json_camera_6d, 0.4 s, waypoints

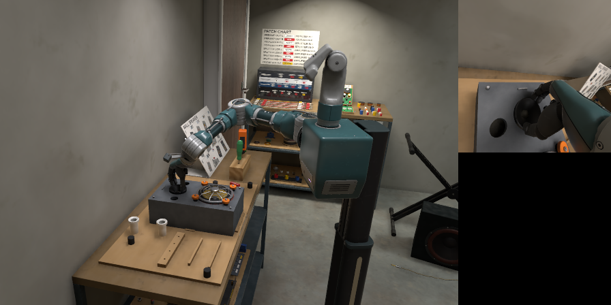R -208 131 1509, -3 93 37, -59 -32 74, 52, tips 15 13 124, 24 80 125, 6 80 125, -10 40 66, -21 39 59. Base. Camera 836, 2 -93 -37
{"arm": {"position": [-0.208, 0.131, 1.509], "rotation": [-0.805, 0.202, -0.558, -0.593, -0.317, 0.740], "gripper": 0.052, "thumb": [0.015, 0.013, 0.124], "index": [0.024, 0.080, 0.125], "middle": [0.006, 0.080, 0.125], "ring": [-0.010, 0.040, 0.066], "little": [-0.021, 0.039, 0.059]}, "base": [0.000, 0.000, 0.000]}

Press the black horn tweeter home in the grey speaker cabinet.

{"arm": {"position": [-0.212, 0.126, 1.488], "rotation": [-0.731, 0.239, -0.639, -0.682, -0.290, 0.672], "gripper": 0.057, "thumb": [0.015, 0.010, 0.124], "index": [0.024, 0.082, 0.125], "middle": [0.007, 0.083, 0.126], "ring": [-0.010, 0.040, 0.065], "little": [-0.022, 0.039, 0.059]}, "base": [0.000, 0.000, 0.000]}
